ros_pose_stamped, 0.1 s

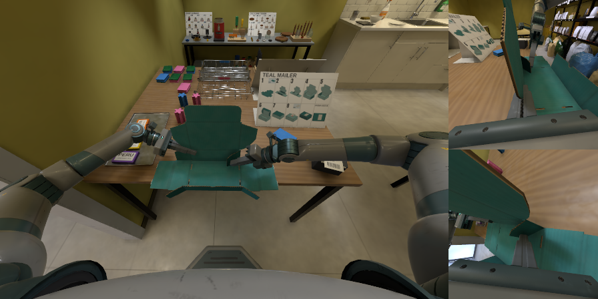R 532 -44 822, 25 71 -66, 0 -68 -73, 0. L 581 144 847, -5 -91 -42, -99 1 10, 3. Base. Head 0 50. Camera 132 0 1402, 64 0 -77, 0 -100 0
right_pose: {position: {x: 0.5316, y: -0.0437, z: 0.8222}, orientation: {x: -0.910, y: 0.051, z: -0.115, w: 0.396}}
right_gripper: {position: 0.0000}
left_pose: {position: {x: 0.5808, y: 0.1437, z: 0.8473}, orientation: {x: 0.611, y: -0.580, z: 0.347, w: 0.411}}
left_gripper: {position: 0.0027}
base: {forward: 0.0000, left: 0.0000, turn_left: 0.000}
head: {pan: -0.001, tilt: 0.873}

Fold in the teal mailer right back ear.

right_pose: {position: {x: 0.5158, y: -0.0689, z: 0.8214}, orientation: {x: -0.913, y: 0.038, z: -0.070, w: 0.401}}
left_pose: {position: {x: 0.5807, y: 0.1436, z: 0.8471}, orientation: {x: 0.610, y: -0.581, z: 0.349, w: 0.410}}
left_gripper: {position: 0.0015}
